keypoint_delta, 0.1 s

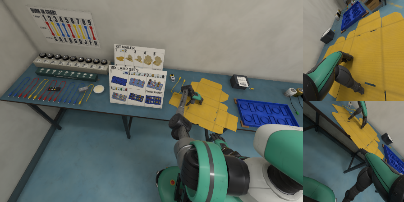R 459 934 277, 0 100 0, 11 -1 99, 96, tips 15 -37 106, 26 139 101, 4 148 107, -17 140 102, -37 121 87. L 392 931 636, 2 100 1, -99 3 -15, 96, tips 15 13 123, 21 -106 124, 4 -106 125, -13 -107 122, -28 -104 102. Base. Camera 1746, 4 82 58, 100 -5 0

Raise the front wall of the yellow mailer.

R500505502500499500500500500t500500500i500500500m500500499r501500499 L501502500497499499497502499t500499500m499499501 B500500500
